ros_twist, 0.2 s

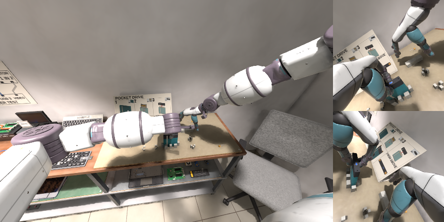R 661 -322 114, 0 0 -100, 80 60 0, 119, tips 21 -14 152, 30 130 154, 6 130 154. L 594 -170 128, 4 -2 -100, -99 12 -5, 10, tips 22 -41 153, 31 -71 155, 6 -72 154. Camera 146 -22 675, 77 -21 -61, -26 -97 0

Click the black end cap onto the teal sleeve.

right_twist: {linear: {x: 0.000, y: 0.000, z: 0.000}, angular: {x: 0.00, y: 0.00, z: 0.00}}
right_gripper: {position: 0.119}
right_thumb: {thumb_x: 0.000, thumb_y: 0.000, thumb_z: 0.000}
right_index: {index_x: 0.000, index_y: 0.000, index_z: 0.000}
right_middle: {middle_x: 0.000, middle_y: 0.000, middle_z: 0.000}
left_twist: {linear: {x: 0.000, y: 0.000, z: 0.000}, angular: {x: 0.00, y: 0.00, z: 0.00}}
left_gripper: {position: 0.012}
left_thumb: {thumb_x: -0.005, thumb_y: 0.056, thumb_z: 0.015}
left_index: {index_x: 0.007, index_y: -0.042, index_z: 0.011}
left_middle: {middle_x: 0.002, middle_y: -0.022, middle_z: 0.006}
